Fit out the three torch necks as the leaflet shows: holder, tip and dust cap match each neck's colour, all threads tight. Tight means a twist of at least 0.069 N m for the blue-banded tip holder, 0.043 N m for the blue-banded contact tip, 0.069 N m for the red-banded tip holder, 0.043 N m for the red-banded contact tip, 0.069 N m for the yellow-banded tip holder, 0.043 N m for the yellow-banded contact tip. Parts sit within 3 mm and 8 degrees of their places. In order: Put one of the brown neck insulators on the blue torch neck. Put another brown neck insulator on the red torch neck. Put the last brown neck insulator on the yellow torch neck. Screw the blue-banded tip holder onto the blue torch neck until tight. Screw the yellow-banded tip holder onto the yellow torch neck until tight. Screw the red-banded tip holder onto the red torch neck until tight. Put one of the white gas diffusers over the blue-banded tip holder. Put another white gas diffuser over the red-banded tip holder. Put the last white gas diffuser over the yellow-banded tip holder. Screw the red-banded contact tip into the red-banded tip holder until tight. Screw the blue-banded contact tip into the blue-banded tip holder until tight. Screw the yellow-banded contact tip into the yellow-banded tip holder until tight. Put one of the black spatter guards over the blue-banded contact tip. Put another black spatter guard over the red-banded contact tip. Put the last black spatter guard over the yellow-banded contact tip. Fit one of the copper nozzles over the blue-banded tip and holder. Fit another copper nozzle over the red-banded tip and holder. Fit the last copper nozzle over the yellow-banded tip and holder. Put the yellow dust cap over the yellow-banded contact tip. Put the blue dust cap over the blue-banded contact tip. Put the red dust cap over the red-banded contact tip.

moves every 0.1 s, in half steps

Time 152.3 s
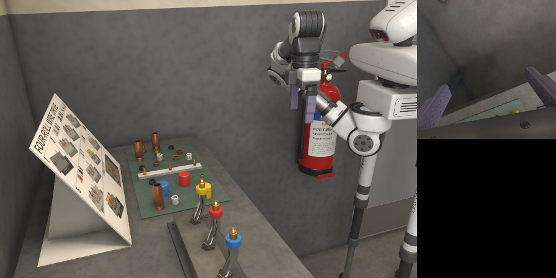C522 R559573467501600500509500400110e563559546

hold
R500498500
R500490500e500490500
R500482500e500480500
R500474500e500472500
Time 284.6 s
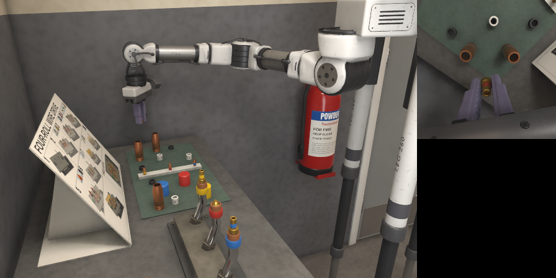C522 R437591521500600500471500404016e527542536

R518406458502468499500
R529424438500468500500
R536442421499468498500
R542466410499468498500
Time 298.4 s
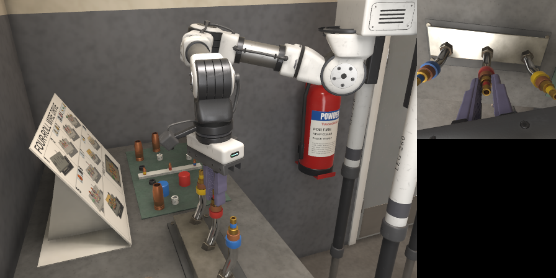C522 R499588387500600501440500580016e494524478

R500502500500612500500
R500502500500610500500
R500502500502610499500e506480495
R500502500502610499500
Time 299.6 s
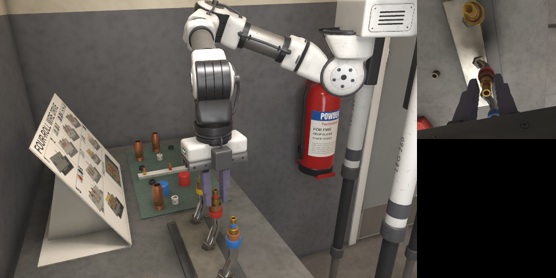C522 R499588387500600501593500536023e498512476

hold
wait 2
R500500500500454500500
R500500500500408500500e489532505
R500500500500392500500
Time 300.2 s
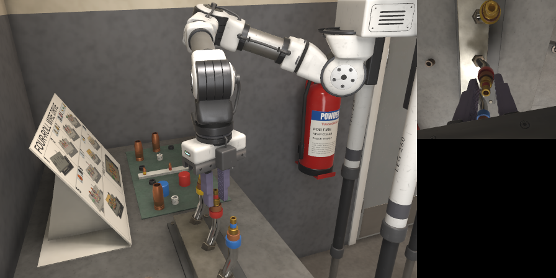C522 R499588387500600501576499565023e497515477

R500500500500390500500
R500500500500390500500
R500500500500390500500
R500502500500390500500
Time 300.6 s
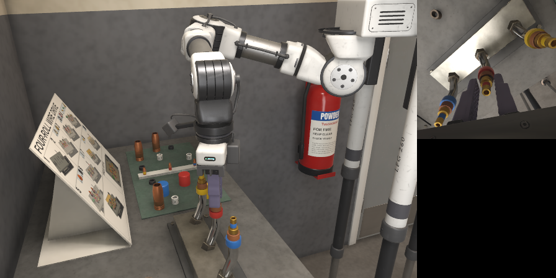C522 R499588387500600501504499600023e495521477

R500500500500388500500e493530503
R500500500500388500500
R500500500500390500500
R500500500500390500500
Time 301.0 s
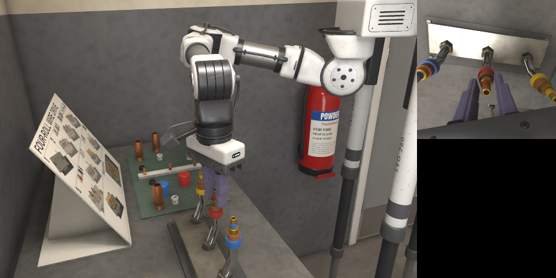C522 R499588387500600501429499570023e494527478

R500500500500390500500
R500502500500390500500
R500500500500390500500
R500500500500388500500e496524502
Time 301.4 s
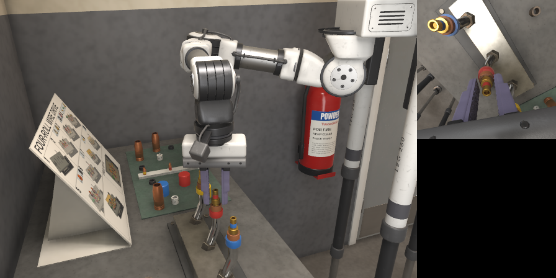C522 R499588387500600501400500495023e493530478

R500500500500388500500
R500500500500390500500
R500500500500390500500
R500502500502390499500
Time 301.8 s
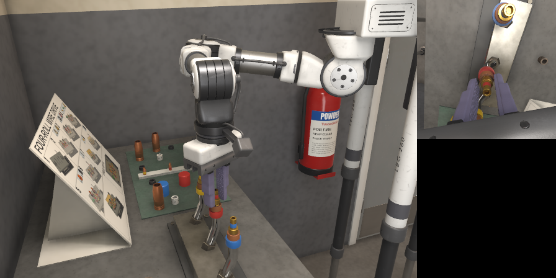C522 R499588387500600501436500423023e493534478

R500500500502390499500
R500500500500388500500e498518501
R500500500500388500500
R500500500500390500500
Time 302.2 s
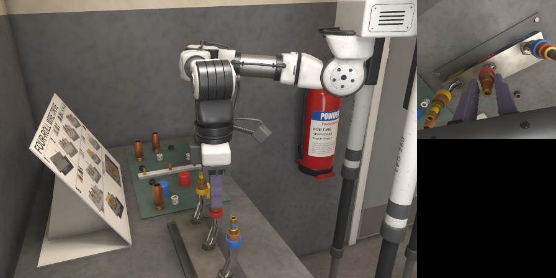C522 R499588388500600501514501401023e492538478

R499500498500390500500
R500502500500390500500
R500502500502390499500e498516496
R500500500502390499500
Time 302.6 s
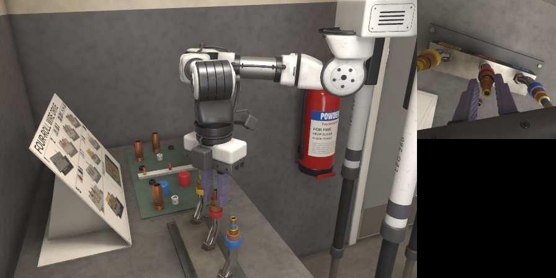C522 R499589387500600501582500443023e492540477

R500500500500396500500
R500500500500434500500
hold
hold
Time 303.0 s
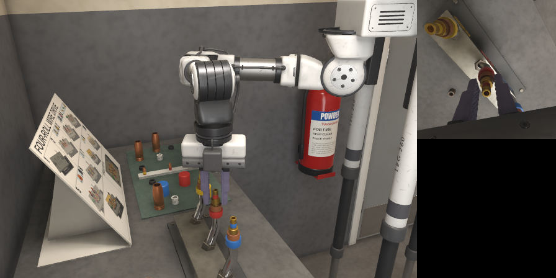C522 R499589387500600501600500490023e492541477

R500500500500500500492
hold
hold
hold
R500500500500500500493
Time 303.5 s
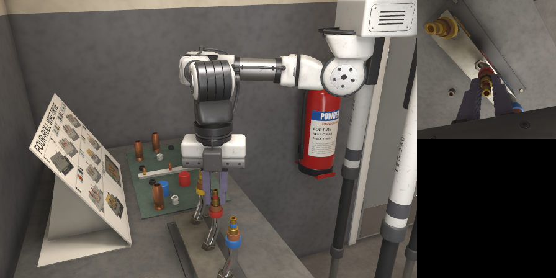C522 R499589387500600501600500490017e492541477

hold
R500500500500500500493
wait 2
R500500500500546500500
R500500500500592500500
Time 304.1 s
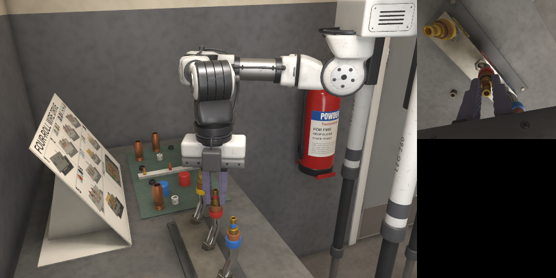C522 R499589387500600501597500477016e492541477

R500500500500610500500
R500500500500612500500e501492502
R500500500500612500500
R500500500500610500500
